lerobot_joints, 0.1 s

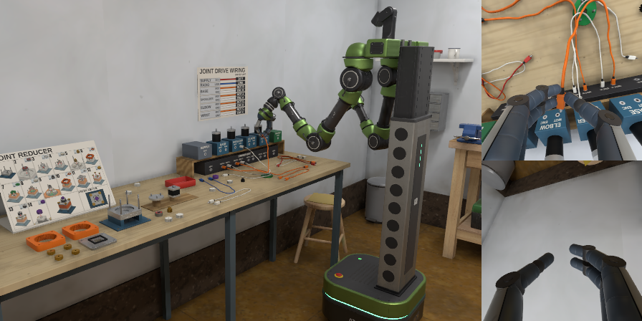R joints 23 3 138 -46 -80 -98, 491 -495 1093, 69 -41 -59, 34 91 -23, 23, tips 0 -20 145, 12 20 146, -12 20 146. L joints -2 25 112 -38 -107 -127, 600 266 1021, 18 -2 -98, 36 93 4, 6, tips 0 12 144, 12 -10 146, -12 -13 146. Torso joints 599. Base. Camera -833 2149 1443, 63 -74 -24, -76 -65 0
{"right_j1.pos": 23.1, "right_j2.pos": 2.8, "right_j3.pos": 137.9, "right_j4.pos": -45.6, "right_j5.pos": -80.1, "right_j6.pos": -97.5, "right_grip.pos": 18, "right_thumb_x.pos": 0.0, "right_thumb_y.pos": -20.4, "right_thumb_z.pos": 145.2, "right_index_x.pos": 11.5, "right_index_y.pos": 19.9, "right_index_z.pos": 146.3, "right_middle_x.pos": -11.5, "right_middle_y.pos": 19.9, "right_middle_z.pos": 146.3, "left_j1.pos": -1.9, "left_j2.pos": 24.5, "left_j3.pos": 112.0, "left_j4.pos": -38.3, "left_j5.pos": -106.6, "left_j6.pos": -126.8, "left_grip.pos": 5, "left_thumb_x.pos": 0.0, "left_thumb_y.pos": 11.7, "left_thumb_z.pos": 143.8, "left_index_x.pos": 11.5, "left_index_y.pos": -9.7, "left_index_z.pos": 146.1, "left_middle_x.pos": -11.5, "left_middle_y.pos": -12.9, "left_middle_z.pos": 146.1, "t1.pos": 599.1, "forward.pos": 0.0, "left.pos": 0.0, "turn_left.pos": 0.0}

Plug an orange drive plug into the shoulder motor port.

{"right_j1.pos": 23.0, "right_j2.pos": 2.8, "right_j3.pos": 137.8, "right_j4.pos": -45.7, "right_j5.pos": -80.1, "right_j6.pos": -97.5, "right_grip.pos": 19, "right_thumb_x.pos": 0.0, "right_thumb_y.pos": -20.7, "right_thumb_z.pos": 145.3, "right_index_x.pos": 11.5, "right_index_y.pos": 20.2, "right_index_z.pos": 146.4, "right_middle_x.pos": -11.5, "right_middle_y.pos": 20.2, "right_middle_z.pos": 146.4, "left_j1.pos": 3.3, "left_j2.pos": 29.0, "left_j3.pos": 102.1, "left_j4.pos": -39.7, "left_j5.pos": -107.7, "left_j6.pos": -123.0, "left_grip.pos": 0, "left_thumb_x.pos": 0.0, "left_thumb_y.pos": -0.2, "left_thumb_z.pos": 138.5, "left_index_x.pos": 11.5, "left_index_y.pos": 1.0, "left_index_z.pos": 141.7, "left_middle_x.pos": -11.5, "left_middle_y.pos": -2.9, "left_middle_z.pos": 142.0, "t1.pos": 599.1, "forward.pos": 0.0, "left.pos": 0.0, "turn_left.pos": 0.0}
